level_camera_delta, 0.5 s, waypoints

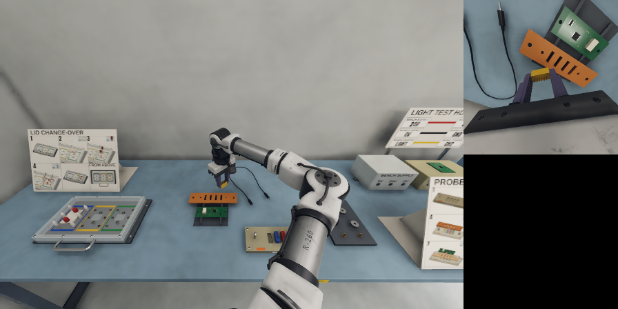R -39 517 531, 1 100 2, -73 2 -68, 35. Base. Camera 609, 0 57 82, 100 0 0

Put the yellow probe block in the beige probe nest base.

R625496352498435500490
